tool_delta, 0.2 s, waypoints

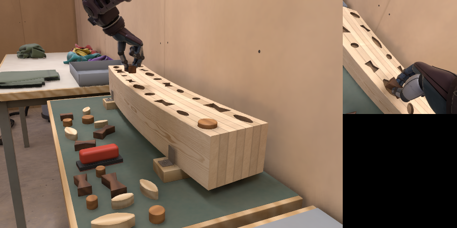R -122 153 944, -1 100 -1, 86 1 52, 8, tips 15 29 104, 19 51 105, 6 50 104, -9 36 47, -18 35 43. Base. Camera 1126, 0 31 95, 100 -1 0

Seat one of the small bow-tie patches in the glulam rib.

R552524505500500502492t500523490i499487495m499491496r499500500l500500500 B500500500
